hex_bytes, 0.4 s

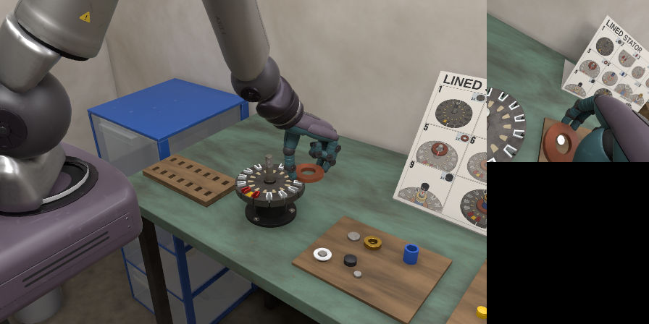R 100 429 737, 0 100 0, 88 0 47, 52, tips 15 11 124, 24 78 125, 6 78 125, -10 41 57, -21 41 52. Base. Camera 592, -3 48 87, 100 6 0

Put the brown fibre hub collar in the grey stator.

BDE7537EB8008008009CD8008008008008008008008008007F58127F3800800800800800800
